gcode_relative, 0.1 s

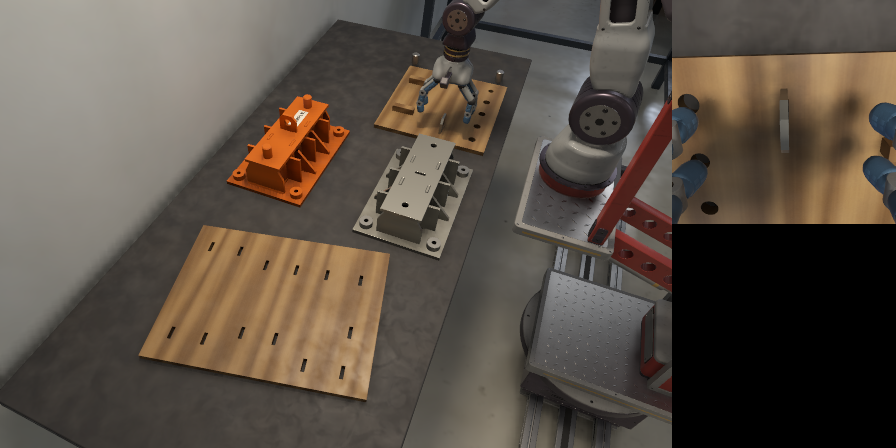R 635 -41 78, -1 0 -100, 100 1 -1, 102, tips 19 -59 147, 18 59 147, -18 59 147, -18 -59 146. Base. Camera 462 1039 840, 27 -60 -75, -91 -41 0

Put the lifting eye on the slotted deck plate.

G91 G1 X0.0 Y0.0 Z0.0 A0.0 B0.0 C0.0 S102.3
